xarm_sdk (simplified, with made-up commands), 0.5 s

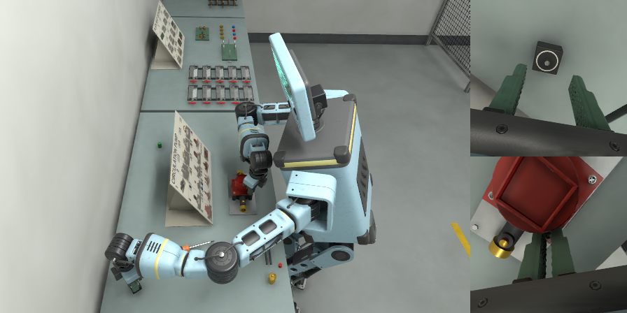R 273 53 65, 13 -6 -99, -34 -94 1, 8. L 550 573 64, -1 0 -100, -82 57 0, 50. Base. Camera 88 1047 1260, 18 -69 -70, -95 -30 4
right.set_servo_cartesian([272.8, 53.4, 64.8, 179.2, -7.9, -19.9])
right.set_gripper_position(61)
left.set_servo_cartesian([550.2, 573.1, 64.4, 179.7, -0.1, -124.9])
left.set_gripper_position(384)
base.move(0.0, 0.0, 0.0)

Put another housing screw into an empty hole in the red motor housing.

right.set_servo_cartesian([273.5, 53.1, 67.9, 183.9, -8.5, -48.5])
right.set_gripper_position(100)
left.set_servo_cartesian([550.6, 573.0, 64.5, 179.7, -0.1, -124.9])
base.move(-0.1, -0.1, 0.0)
